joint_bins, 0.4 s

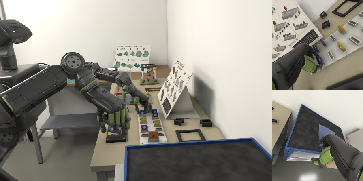R joints 105 72 -80 104 -109 89 -130, 492 -400 241, 0 1 -100, 93 -36 0, 36, tips 15 12 124, 15 81 125, 7 44 74, -10 40 66, -21 39 60. L joints 80 48 -86 91 55 -60 51, 599 239 36, 0 0 -100, -100 1 0, 15, tips 16 -25 125, 15 -67 126, 6 -43 74, -10 -40 66, -21 -39 60. Torso joints 384. Base. Camera 557 -1056 558, 1 96 -29, 100 -3 -6

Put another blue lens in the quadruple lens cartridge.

128 128 128 128 128 128 128 95 128 128 128 128 128 128 128 128 128 128 128 128 128 128 128 139 130 135 134 138 113 123 1 129 116 124 129 140 124 128 128 125 128 128 125 129 128 125 128 128 128 128
